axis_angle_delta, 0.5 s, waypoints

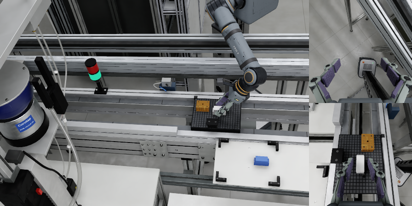R 455 -580 58, -41 -40 -82, -70 71 0, 42. L 390 339 196, 34 -8 -94, 14 -98 13, 106. Camera 1218 -1228 1261, -60 29 -75, 57 81 -15

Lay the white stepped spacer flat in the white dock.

right position: 0.0 0.0 -0.2; gripper: 1.3
left position: 0.0 0.0 0.0
